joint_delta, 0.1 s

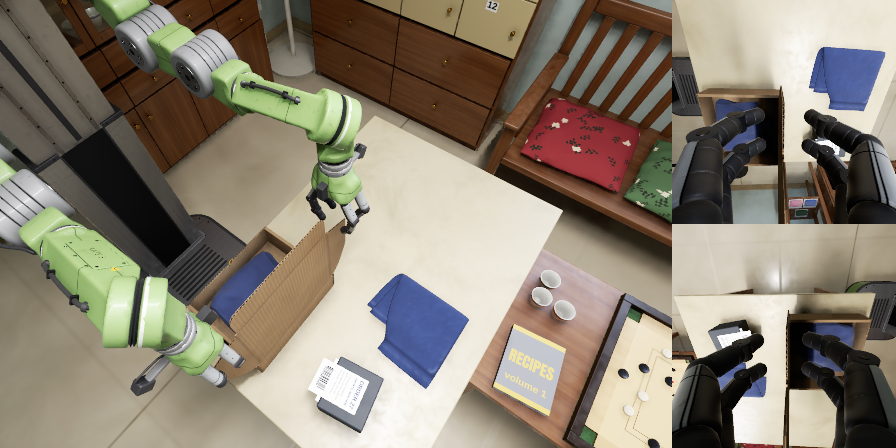R joints -2 50 24 34 136 131 -46, 700 -167 316, 5 5 -100, -100 -1 -5, 40, tips 18 -28 147, 18 27 147, -18 27 147, -18 -28 146. L joints 0 45 38 21 47 -125 -135, 695 183 317, 6 -5 -100, 100 1 5, 41, tips 18 28 146, 18 -28 146, -18 -28 146, -18 28 146. Torso joints 830. Base. Camera 963 -145 995, -33 39 -86, 79 61 -2

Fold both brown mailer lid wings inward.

R500499490503508488508501t500501500i500500500m500500500 L500498490505494511493501t500500500i500500500m500500500r500500500 B500500500
